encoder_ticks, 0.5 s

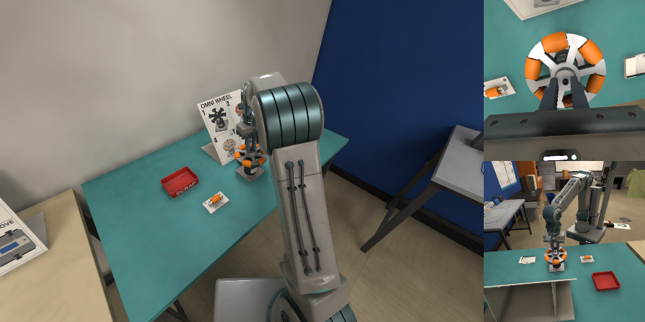R joints -24 28 -20 87 10 67 152, 596 91 149, 1 0 -100, 50 -86 0, 19. Torso joints 465. Base. Head -2 43. Camera 6 147 622, 73 -2 -68, -3 -100 0
1778,2367,1820,3034,2163,2805,3774,19,465,0,0,2048,2026,2537

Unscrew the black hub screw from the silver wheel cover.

1773,2370,1813,3039,2166,2799,3803,19,465,0,0,2048,2025,2537
